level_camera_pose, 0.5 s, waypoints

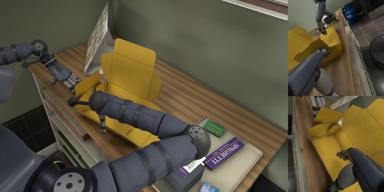R -134 686 633, 0 100 -1, 7 1 100, 96, tips 15 -12 123, 21 106 124, 4 107 125, -12 107 122, -28 104 102. L -358 700 824, 2 100 -1, -89 3 46, 96, tips 16 37 106, 21 -129 107, 4 -130 109, -12 -131 104, -31 -125 83. Base. Camera 1653, 2 66 75, 100 -3 0
R467672408500600499507501600096t500500500i500500500m500500500r500500500l500500500 L410675456502600499411503546096t500500500i500500500m500500500r500500500l500500500 B500500500

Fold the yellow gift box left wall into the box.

R465684411500600495512505599096r499500499l500501500 Lr500501500
